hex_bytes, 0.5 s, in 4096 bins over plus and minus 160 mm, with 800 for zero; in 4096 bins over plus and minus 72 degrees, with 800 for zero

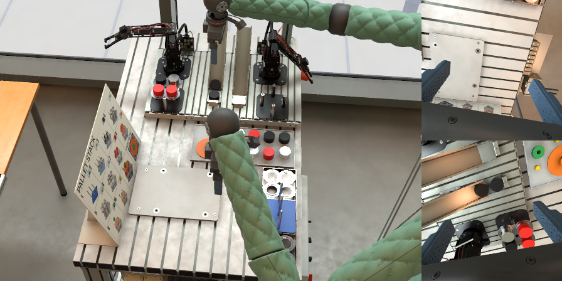R 18 1359 1499, 0 100 0, -17 0 -99, 110. L 27 1326 953, 0 100 0, -17 0 -99, 110. Base. Camera 1601, 0 78 63, 100 0 0

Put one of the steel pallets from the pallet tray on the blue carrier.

8057E38068008008000008067E17F87FC7FF8000007D89677CA
